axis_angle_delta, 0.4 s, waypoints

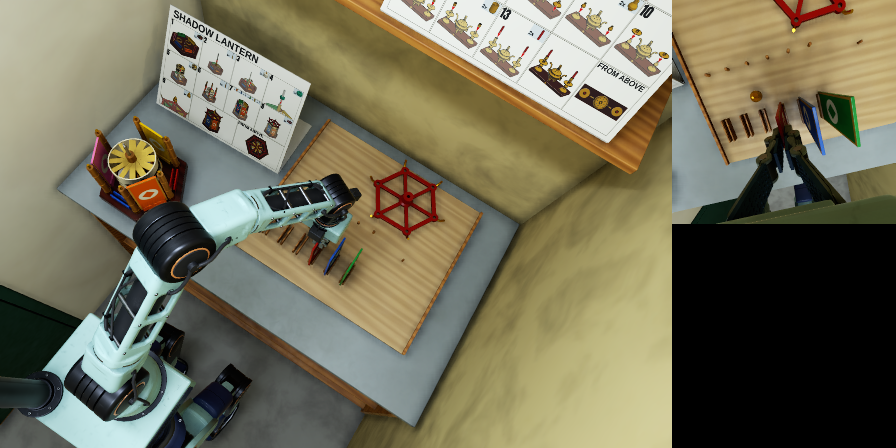R 532 -157 143, -1 0 -100, -1 -100 0, 4. Base. Camera 156 -275 1321, 34 9 -93, 53 -84 12

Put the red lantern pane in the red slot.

position: -0.4 3.9 5.3; rotation: 0.00 -0.03 1.00 2.7; gripper: 0.0
base: 0.0 0.0 0.0
